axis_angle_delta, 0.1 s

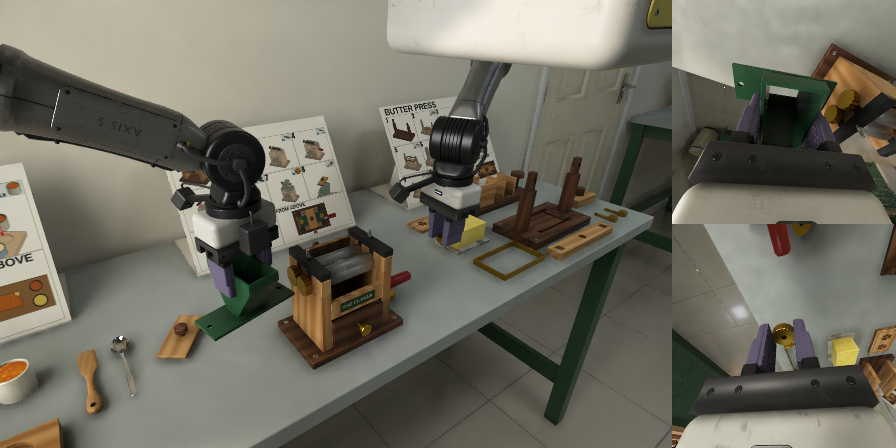R 247 -153 993, 0 0 -100, 100 -9 0, 25. L 276 224 1029, 0 0 -100, 21 -98 0, 48. Base. Camera -189 381 1349, 74 -50 -45, -56 -83 -1

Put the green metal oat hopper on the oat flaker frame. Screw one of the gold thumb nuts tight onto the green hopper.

right position: 0.0 0.0 0.0; rotation: 0.45 -0.61 0.65 0.1; gripper: 1.9
left position: 0.1 0.0 1.4; rotation: -0.71 0.00 -0.71 0.4; gripper: 4.2
base: 0.0 0.0 0.0
